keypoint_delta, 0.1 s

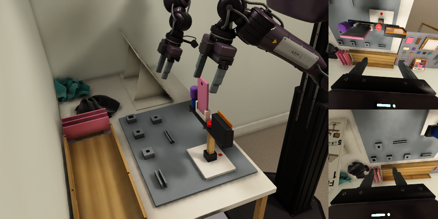R -39 523 1033, -38 91 -15, 35 0 -94, 53. L 96 407 737, -32 94 -12, 35 0 -94, 90. Base. Camera 777, -3 56 83, 100 6 0

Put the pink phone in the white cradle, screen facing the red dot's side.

R500500501500501500500501500 L500503493499498499499499498 B500500500
